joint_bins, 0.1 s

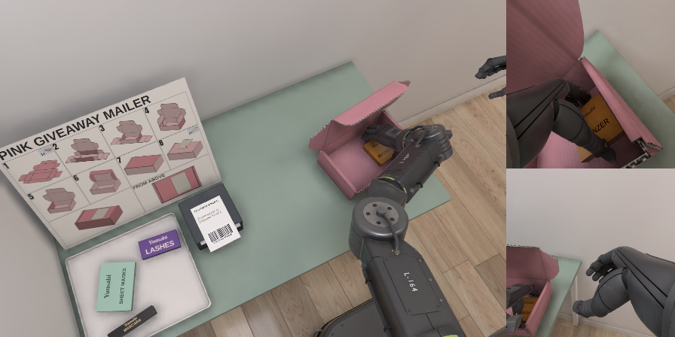R joints 63 83 -72 109 90 -28 42, 529 -307 1001, 14 60 -78, 99 -13 8, 43, tips 13 11 105, 18 66 106, 3 67 106, -10 67 102, -23 68 92. L joints 66 -9 -97 57 32 -71 90, 562 -117 799, 0 0 -100, -99 -15 0, 81, tips 13 8 104, 18 -87 105, 3 -87 106, -11 -88 102, -23 -86 87. Torso joints 729. Base. Camera 270 408 1738, 37 -18 -91, -44 -90 0

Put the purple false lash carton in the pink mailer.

128 128 128 128 128 128 128 136 128 128 128 128 128 128 128 128 128 128 128 128 128 128 128 134 133 132 142 131 118 127 255 128 128 128 128 128 128 128 128 128 128 128 128 128 128 128 128 128 128 128
